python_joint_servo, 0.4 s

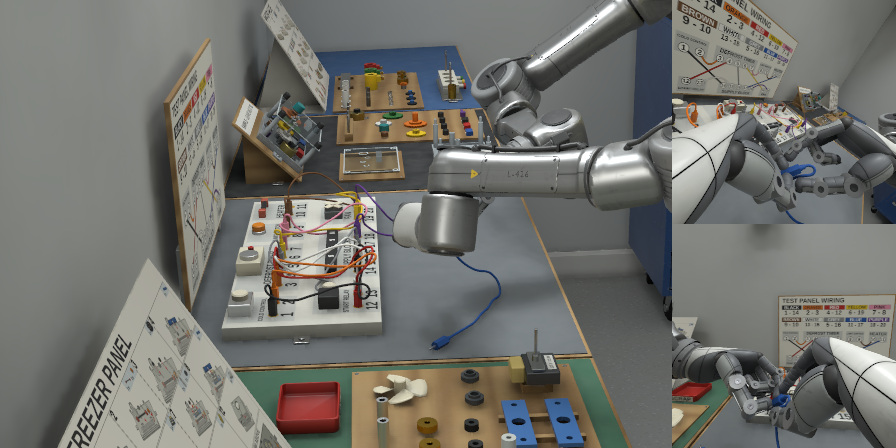R joints 55 18 -90 109 -21 -84 134, 545 166 146, 45 57 -69, 89 -21 40, 10, tips 15 32 134, 17 69 136, 7 47 80, -11 44 71. L joints 42 65 -53 99 139 -43 -7, 553 179 131, -48 -73 -49, -84 55 0, 0, tips 18 -40 122, 20 -61 124, 7 -48 68, -11 -47 60. Torso joints 802. Base. Camera 664 1783 734, 3 -94 -34, -100 -2 -5
right.servo_j([0.954, 0.307, -1.575, 1.905, -0.367, -1.462, 2.333])
right.gripper.move(0.010)
right.move_thumb(0.015, 0.032, 0.134)
right.move_index(0.017, 0.069, 0.136)
right.move_middle(0.007, 0.047, 0.080)
right.move_ring(-0.011, 0.044, 0.071)
left.servo_j([0.729, 1.137, -0.933, 1.733, 2.428, -0.748, -0.125])
left.gripper.move(0.000)
left.move_thumb(0.018, -0.040, 0.122)
left.move_index(0.020, -0.061, 0.124)
left.move_middle(0.007, -0.048, 0.068)
left.move_ring(-0.011, -0.047, 0.060)
torso.move(0.802)
base.move(0.000, 0.000, 0.000)

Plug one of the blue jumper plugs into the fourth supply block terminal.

right.servo_j([0.954, 0.306, -1.575, 1.903, -0.366, -1.460, 2.333])
right.gripper.move(0.000)
right.move_thumb(0.017, 0.038, 0.134)
right.move_index(0.018, 0.061, 0.136)
right.move_ring(-0.011, 0.044, 0.072)
left.servo_j([0.729, 1.138, -0.933, 1.735, 2.427, -0.748, -0.125])
left.move_thumb(0.021, -0.060, 0.113)
left.move_index(0.023, -0.044, 0.114)
left.move_ring(-0.011, -0.047, 0.061)
